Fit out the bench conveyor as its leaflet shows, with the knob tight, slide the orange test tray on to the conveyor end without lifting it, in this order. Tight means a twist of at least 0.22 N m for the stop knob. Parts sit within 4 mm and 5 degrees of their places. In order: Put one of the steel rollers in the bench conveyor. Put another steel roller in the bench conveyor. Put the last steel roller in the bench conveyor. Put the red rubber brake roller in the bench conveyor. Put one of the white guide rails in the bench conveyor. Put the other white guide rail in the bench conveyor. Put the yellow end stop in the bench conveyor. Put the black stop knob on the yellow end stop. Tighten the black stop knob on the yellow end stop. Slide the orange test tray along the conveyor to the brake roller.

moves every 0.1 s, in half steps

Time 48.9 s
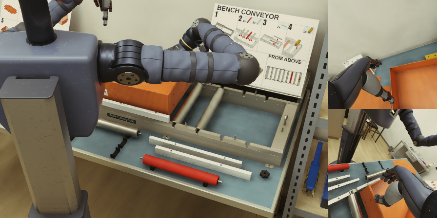C538 R496724578489599496404488474048t515515624i521578625m504578625r488578622l473581609e552676517 L439689638500600500498500400096t515512623i521394624m504394625r487393622l472396602e374683589

R435494493500468503500
R434502495504468498500
R431510495508468493500
R431520495509472492500
R431528495510472490500
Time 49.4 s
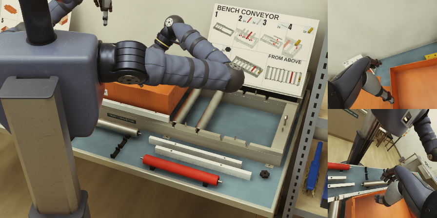C538 R478726577493600498416493446048t515515624i521578625m504578625r488578622l473581609e545692532 L439689638500600500498500400096t515512623i521394624m504394625r487393622l472396602e374683589

R431530495512472487500
R431528495514474488500
R431530495513474490500
R431530495511472488500
R432530497512472487500
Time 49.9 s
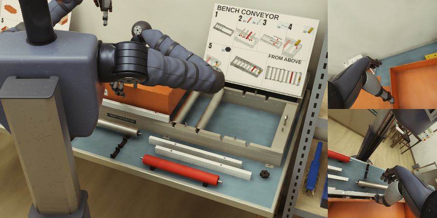C538 R460734576504600509433509426048t515515624i521578625m504578625r488578622l473581609e531704547 L439689638500600500498500400096t515512623i521394624m504394625r487393622l472396602e374683589

R432530497514474488500e443522552
R432530497514474488500e448506556
R434534498513474490500e445502553
R443550499512476491500
R453566499510482493500
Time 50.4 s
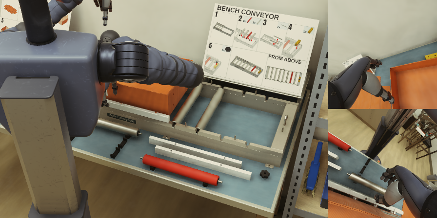C538 R442744576511597523455526415048t515515624i521578625m504578625r488578622l473581609e515708561 L439689638500600500498500400096t515512623i521394624m504394625r487393622l472396602e374683589

R469576502508488493500
R484576505505494496500
R491564506506496499500
R493550502
R496534502
